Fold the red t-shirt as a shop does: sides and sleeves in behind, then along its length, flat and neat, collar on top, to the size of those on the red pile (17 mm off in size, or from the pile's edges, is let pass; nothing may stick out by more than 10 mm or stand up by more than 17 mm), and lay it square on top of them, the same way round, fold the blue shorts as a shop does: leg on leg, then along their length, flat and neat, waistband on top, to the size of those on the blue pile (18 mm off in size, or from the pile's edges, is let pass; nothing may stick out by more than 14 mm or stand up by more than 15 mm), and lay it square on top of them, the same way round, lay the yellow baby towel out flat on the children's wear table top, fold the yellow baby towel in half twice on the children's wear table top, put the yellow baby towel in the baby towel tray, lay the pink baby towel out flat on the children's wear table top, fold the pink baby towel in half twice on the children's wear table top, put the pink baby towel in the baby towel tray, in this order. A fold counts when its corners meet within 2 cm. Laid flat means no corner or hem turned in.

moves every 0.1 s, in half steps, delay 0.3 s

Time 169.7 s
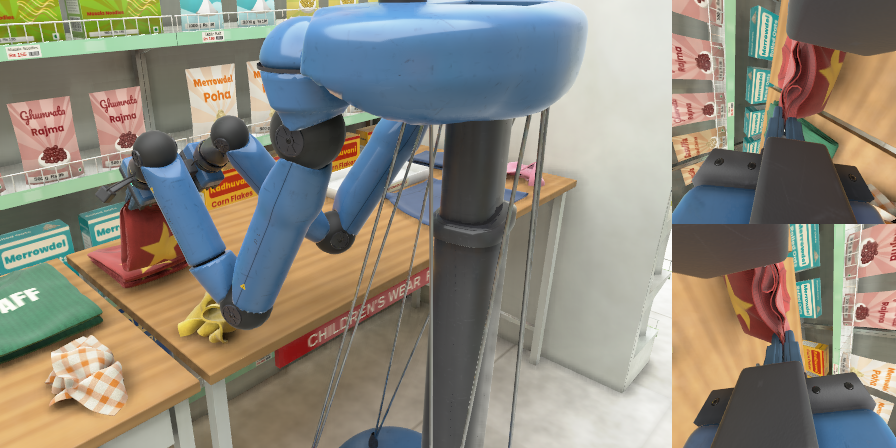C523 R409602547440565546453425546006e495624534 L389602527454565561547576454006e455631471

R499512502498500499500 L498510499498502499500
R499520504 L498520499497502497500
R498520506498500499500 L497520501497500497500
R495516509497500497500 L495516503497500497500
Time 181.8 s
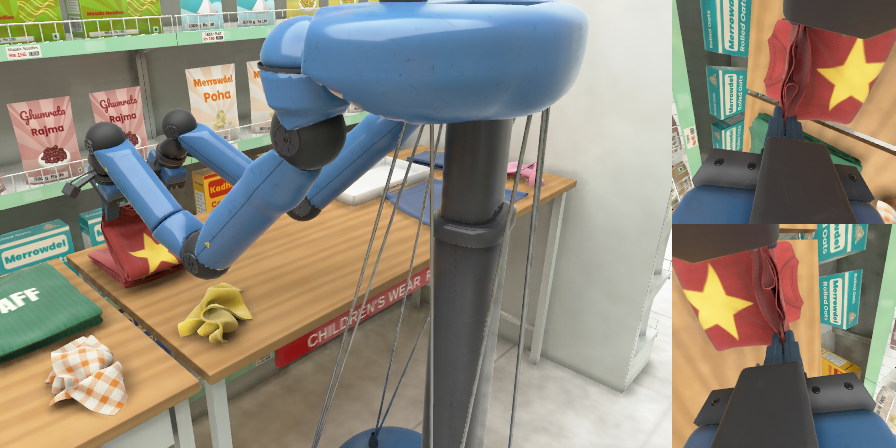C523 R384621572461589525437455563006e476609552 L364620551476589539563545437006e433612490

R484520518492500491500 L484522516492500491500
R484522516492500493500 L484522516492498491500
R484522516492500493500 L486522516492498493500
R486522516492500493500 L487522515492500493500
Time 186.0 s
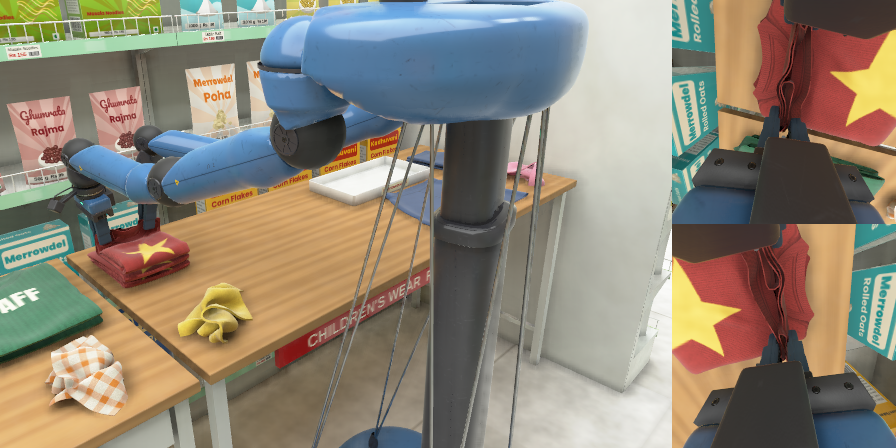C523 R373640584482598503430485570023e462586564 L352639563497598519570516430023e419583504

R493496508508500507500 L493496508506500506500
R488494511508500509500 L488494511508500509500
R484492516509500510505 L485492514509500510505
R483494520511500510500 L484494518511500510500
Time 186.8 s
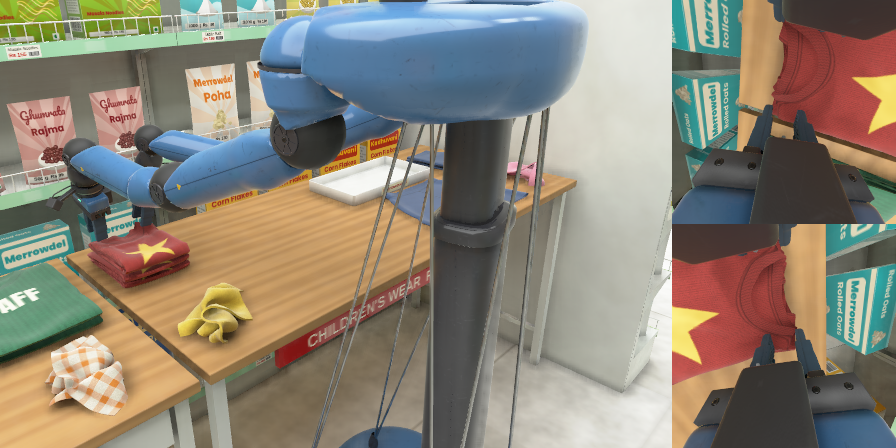C523 R367638589471595514433469567032e462587564 L347638568486595529568530433032e419585504

R477496526515500513500 L475496523513500513500
R477498524513500513500 L477498524513500513500
R478496520513500513500 L478496520513500513500
R487490515511500512500 L487492515511500512500
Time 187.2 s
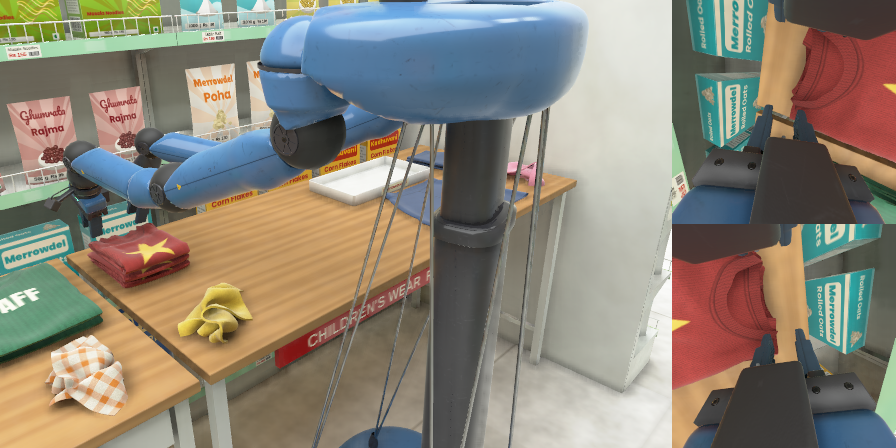C523 R361637595461589524437455563032e463588564 L341637574477589539563544437032e419585504

R493484508509500510500 L493486508509500510500
R496472505508500507500 L496472505508500507500
R497462503506500506500 L497460501506500506500
R499460502504500506500 L497458501504500506500
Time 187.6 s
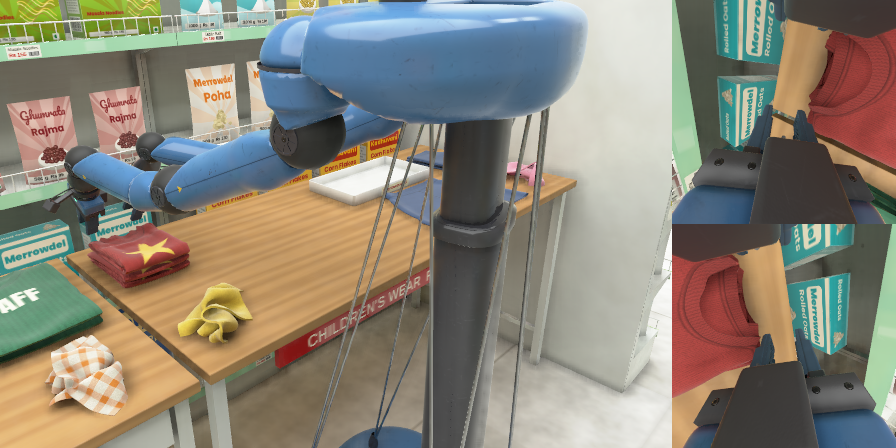C523 R359635598455584530440447560032e464590563 L338635577470584545560553440032e420588503

R503462499503500503500 L500462500505500504500
R507466492 L506466494
R513468485 L513470485
R520472479 L520472479
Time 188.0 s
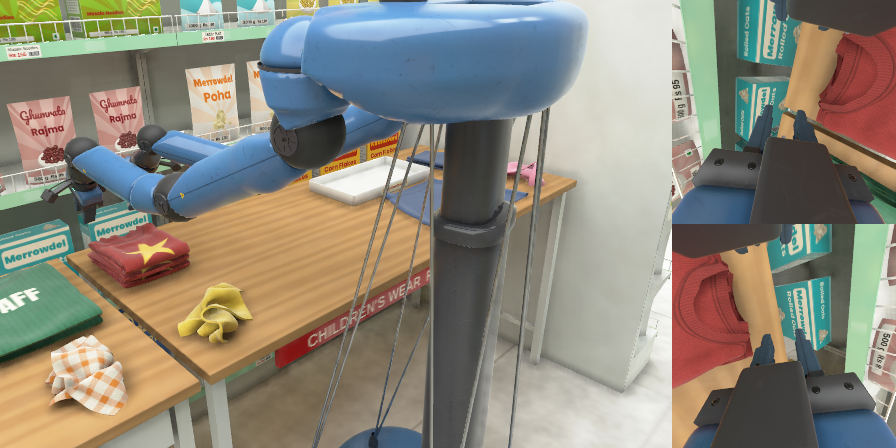C523 R359627598452581533442442558032e465592563 L338626577467581549558558443032e421590502

R523474476 L525474475
R526476473 L528476474
R527480471 L528478474
R526482473 L525482475
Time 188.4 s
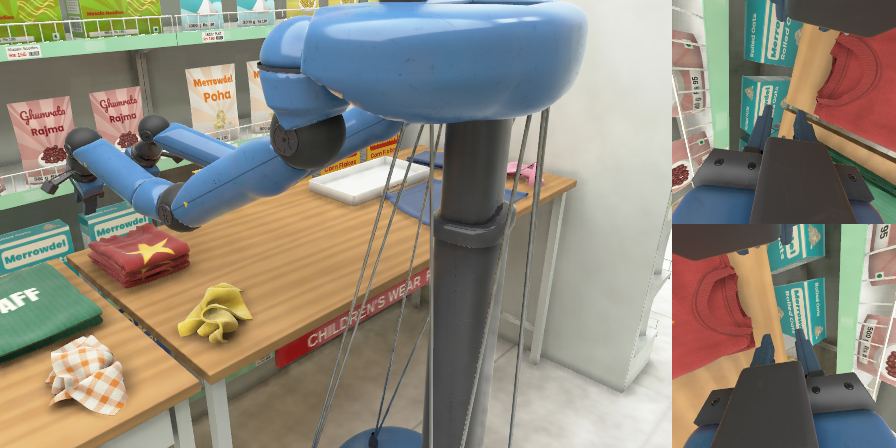C523 R362620594452581533442442557032e466596561 L342620573467581549558559443032e424596500

R523484476 L521484475
R513490485 L513490485
hold
hold
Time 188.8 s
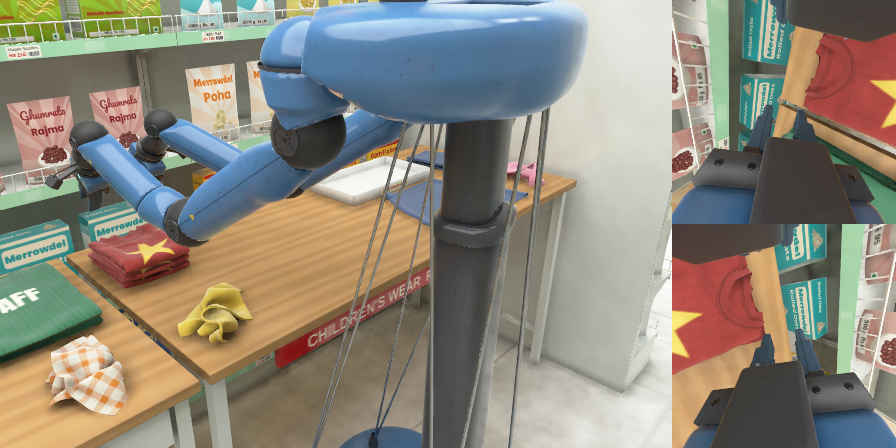C523 R368616588451581533442442557032e469600558 L347616567467581549558559443032e427602497

hold
hold
hold
hold
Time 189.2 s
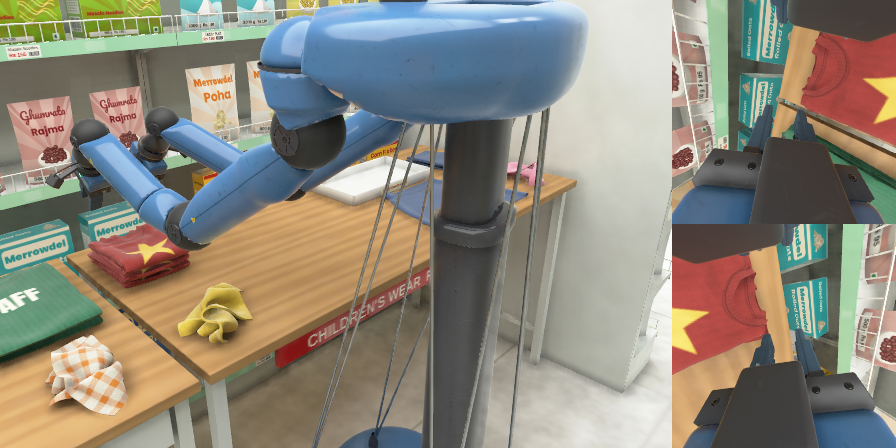C523 R368616587452581533442442558032e470601557 L348616567467581549558558443032e427602496

R501498498
L500498500
R500498500
hold
hold
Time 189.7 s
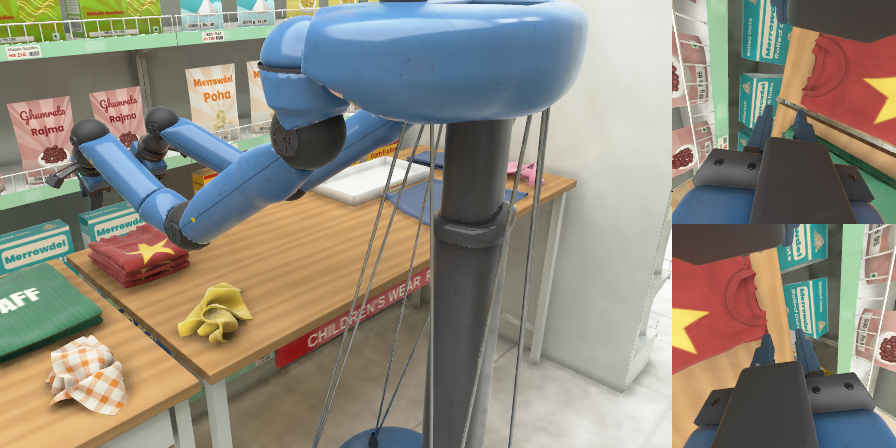C523 R368616587452581533442442558032e469601557 L348615567467581549558558443032e427602496

R502496501 L503496499
R502484501e503488499 L502486501e502488501
R500470500e503472499 L500470500e502470501
R501458498e501462498 L500456500499500502500e500460500
R503450499e498458499 L503448499e499458502
R500452500e500460500 L503452499e499458502
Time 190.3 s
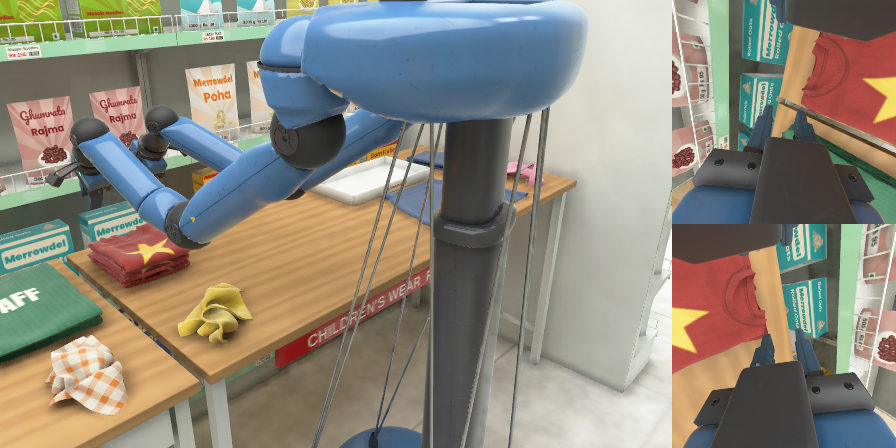C523 R368613587452581533442442557032e469597557 L348613567467581549558558443032e427599497

R500460500e500462500 L500460500e500460500
R500464500e503464499 L500464500e500462500
R500464500e503464499 L500464500e500462500
R500462500e503464499 L500462500e500460500
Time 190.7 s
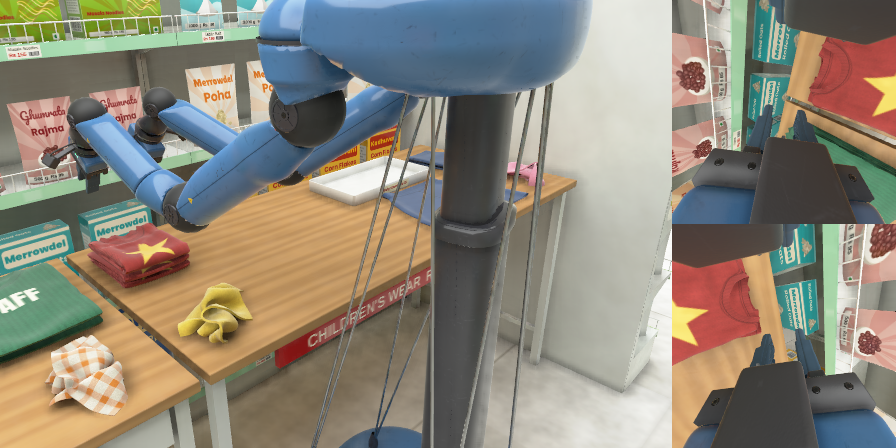C523 R369603587452581533442442557032e469588557 L348603567466581549557559443032e427590497

R500460500e503462499 L500460500e500460500
R500458500e501462498 L501458498e500460500
R501462498e503464499 L501462498e500462500
R501470498e504468499 L500472500e503464499
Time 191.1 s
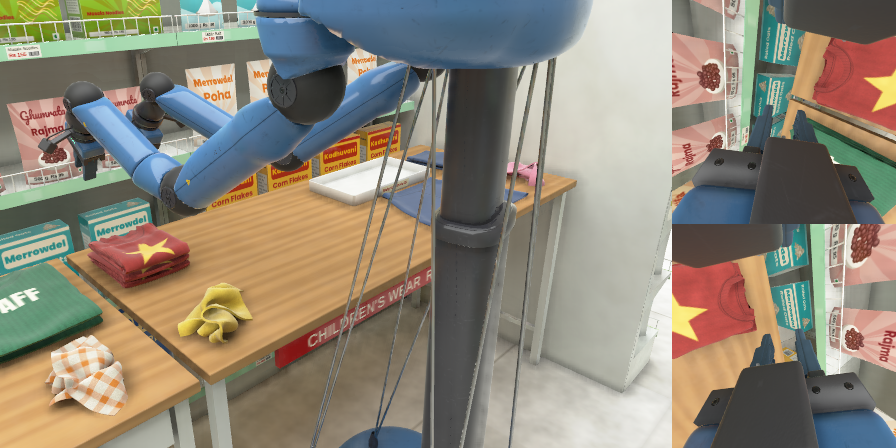C523 R368595587452581533442442557032e469579557 L348594567466581549557558443032e427581497

R500484500e504480499 L500486500e503476499
hold
hold
R500498500
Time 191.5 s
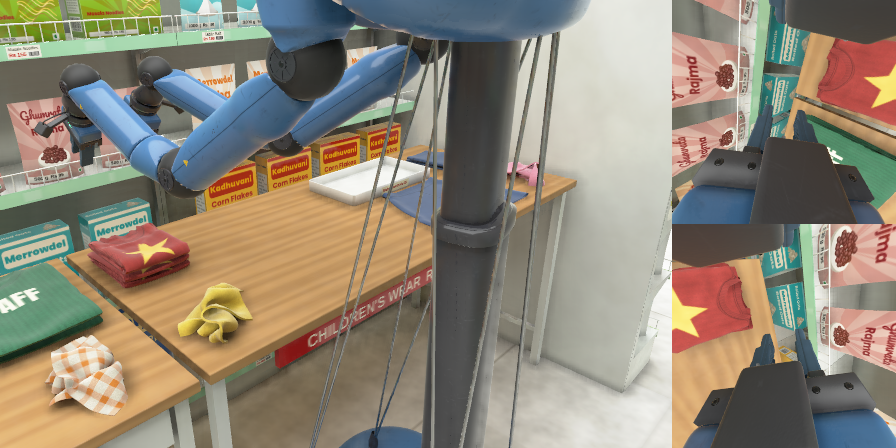C523 R368587587452581533442442557032e469572557 L348587567466581549557559443032e427574496

hold
hold
R508502496 L506502494499500497500
R516510491498500499500 L513508485497500497500
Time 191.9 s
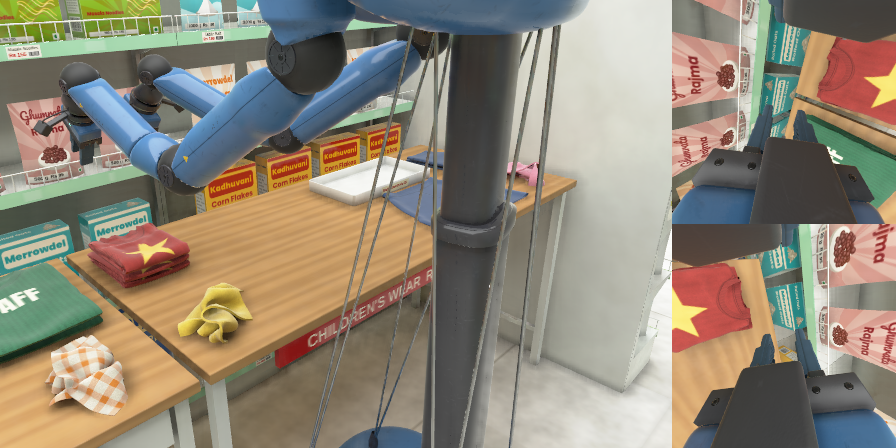C523 R368587587452581533442442558032e469572557 L348587567466581549557559443032e427574496

R522516484497500497500 L517512480497500497500
R526516479496500494504 L521516475495500496504
R529520476494500494500 L522522472496500494500
R531524477494500494500 L525524468494500494500
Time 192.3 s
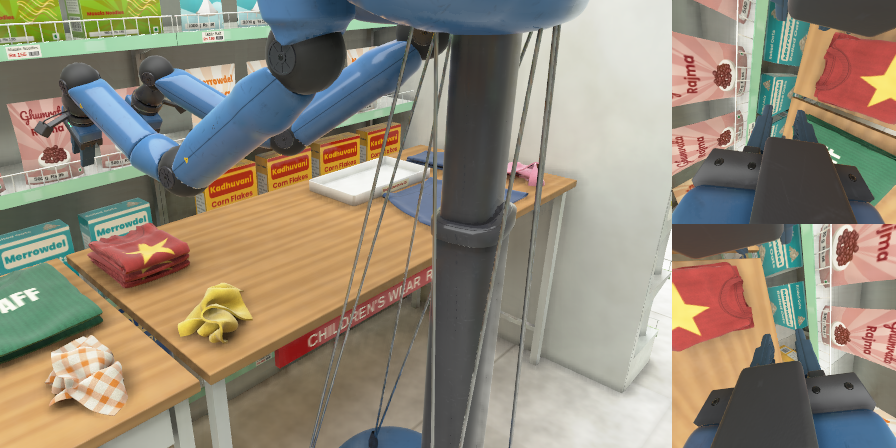C523 R371589586452582533442443558032e471575556 L350589565468582547558557442032e428576495

R535526476494500494500 L528526467494500494500
R539526473494500494504 L529526465494500494508
R537526472494500494500 L529526465492500491500
R537526470494500494500 L529526465492500491500
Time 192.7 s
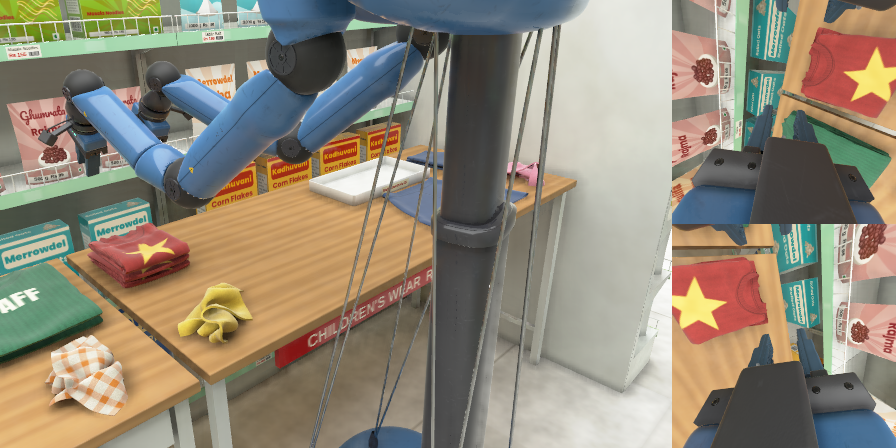C523 R377594581456585529439448560036e475580555 L355593558471585544560552440036e431581492

R537526472492500493500 L527526465494500494500
R534526474492500493505 L526526467494500494505
R531524477494500494500 L525522468494500494500
R529522478496500494500 L524520472494500494500
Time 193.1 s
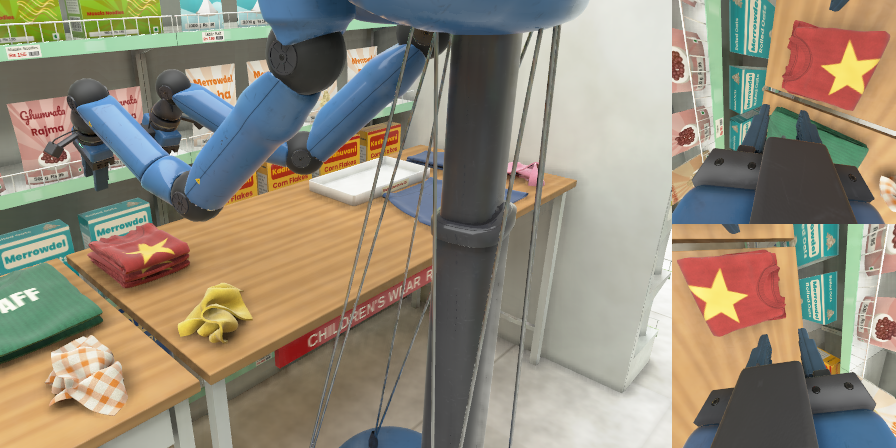C523 R387601574461589524437455563040e481586553 L362600549476589539564545437040e435586488

R525518481496500494500 L521518475494500494500
R522514484496500494500 L517514480495500496500
R514508490 L511510487
hold
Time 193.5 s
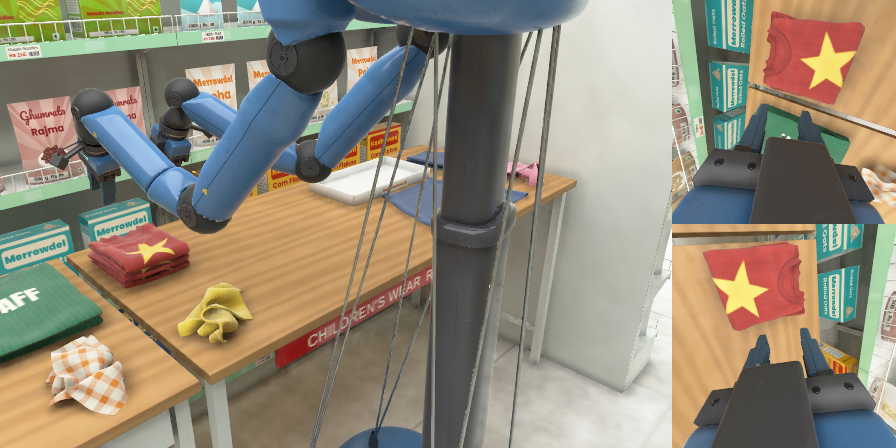C523 R393605569464591520435460565045e485589551 L367605543480591535565539435045e438590485

hold
hold
hold
R502500501
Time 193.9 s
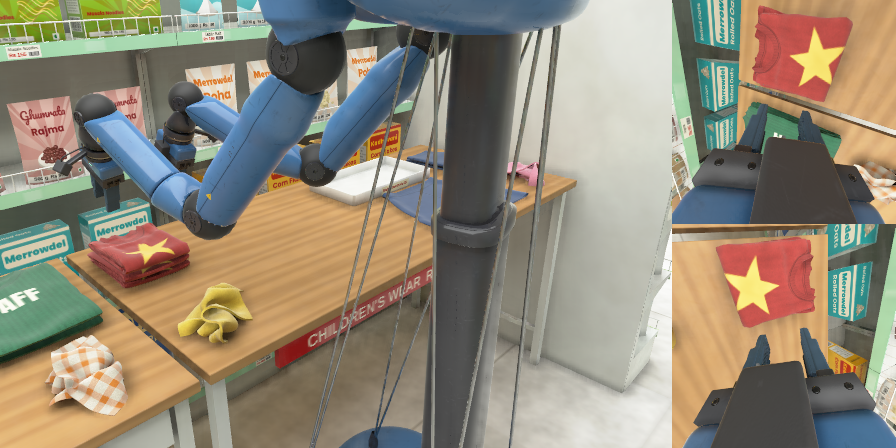C523 R395607567466592519434462565045e486590551 L368607541481592534566537435045e439591484

R500500500
R500500500
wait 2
R499514502499500497503 L502512501497500497503
R499528502496500494507 L501526503493500496507
R497534501492500491500 L499536504491500495500
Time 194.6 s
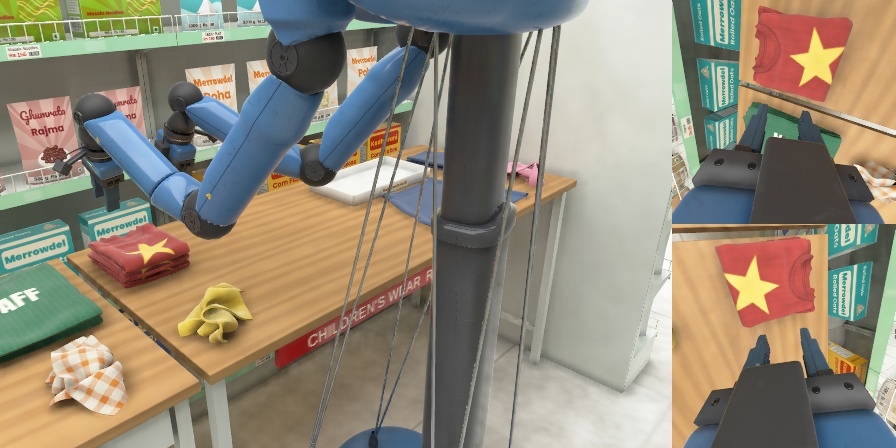C523 R395607568466592519434462565045e486590551 L368607541481592534566537435045e439591484

R496538501493500489512 L497540503489498494511
R497542501493502489500 L499542504488498492500
R497544501491502489506 L501544504488500492506
R497546501492500487500 L499546502488500492500
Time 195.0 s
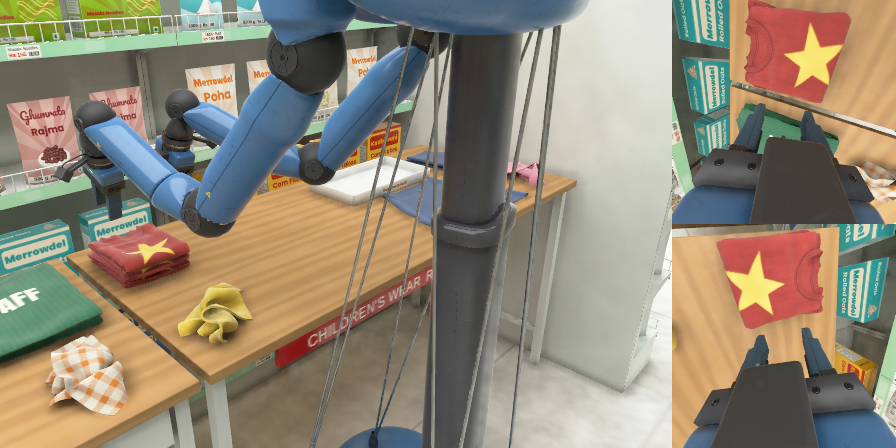C523 R394615568472595515432469567057e485589552 L368614542485595527568530433057e439590486

R497546501492500487507 L499546502486500491507
R497546501490500486500 L499546502484498490500
R497544501491500484505 L499544502484498490505
R498540499490500486500 L501540503486500491500
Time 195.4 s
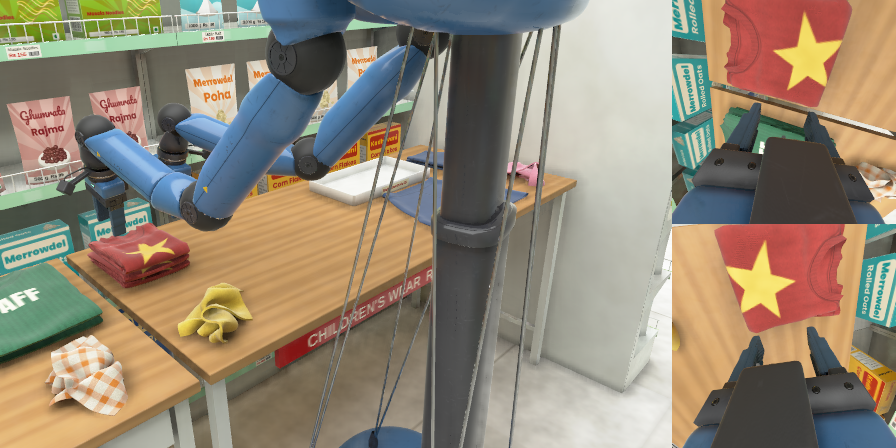C523 R393625568482598509430481569070e482586554 L368625543492598518569518430070e437587489

R500538500491502489500 L501538503490500492500
R502534501 L500536500
R500530500 L501530498498500499500
R501528498 L501526496
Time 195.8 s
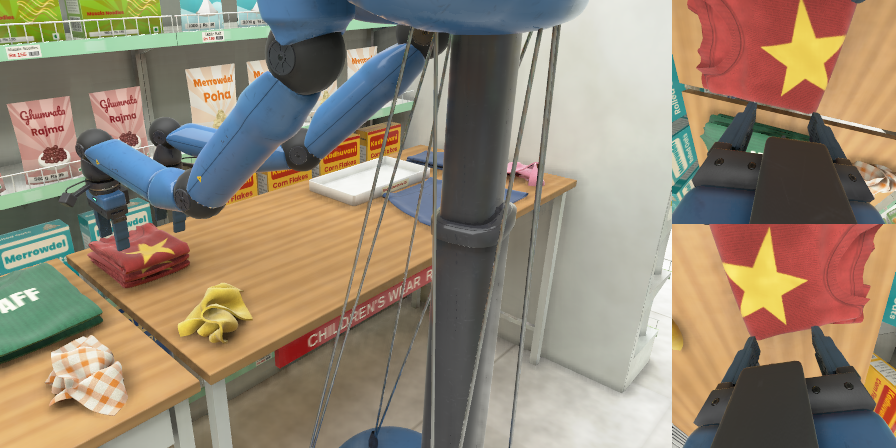C523 R393635568493600502429494571075e477581556 L368634543499600507571506430075e434583492

R501524498 L500524500
R501520498 L500522500
R502518501 L500518500
R502514501 L500514500
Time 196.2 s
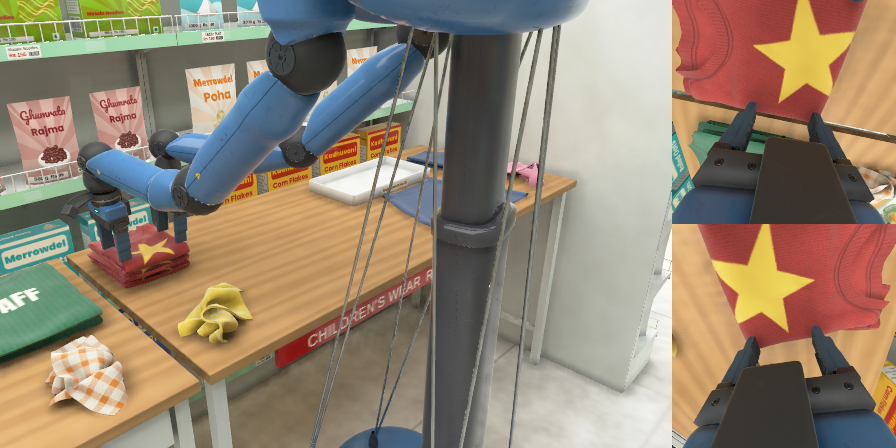C523 R393641568493600501430494571075e476581556 L368641543499600506571505430075e433583493

R500510500 L500508500
R500506500 L502504501
hold
hold
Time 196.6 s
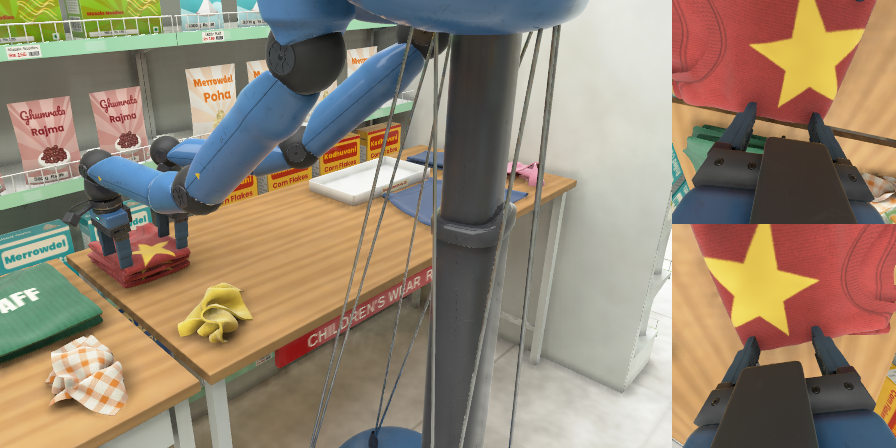C523 R393645568493600501430494571075e476581556 L368644543499600506571505430075e433583493

hold
R502494501 L499492497
R502486501497498501500 L499484497503500499500
R501480503497498503500 L499480497503500497500
R501474503497500503500 L499474497503500497500
